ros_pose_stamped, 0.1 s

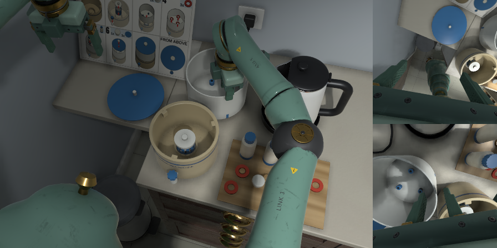R 612 -175 163, 0 0 -100, -94 -34 0, 36. L 560 190 353, 0 0 -100, 0 -100 0, 110. Camera 60 -184 919, 49 12 -86, 14 -99 -6
right_pose: {position: {x: 0.6122, y: -0.1747, z: 0.1627}, orientation: {x: 0.819, y: -0.573, z: 0.000, w: 0.002}}
right_gripper: {position: 0.0359}
left_pose: {position: {x: 0.5600, y: 0.1896, z: 0.3527}, orientation: {x: 1.000, y: 0.000, z: 0.000, w: 0.000}}
left_gripper: {position: 0.1100}

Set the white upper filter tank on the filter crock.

right_pose: {position: {x: 0.6119, y: -0.1743, z: 0.1561}, orientation: {x: 0.819, y: -0.573, z: 0.000, w: 0.002}}
left_pose: {position: {x: 0.5601, y: 0.1894, z: 0.3526}, orientation: {x: 1.000, y: 0.000, z: 0.000, w: 0.000}}
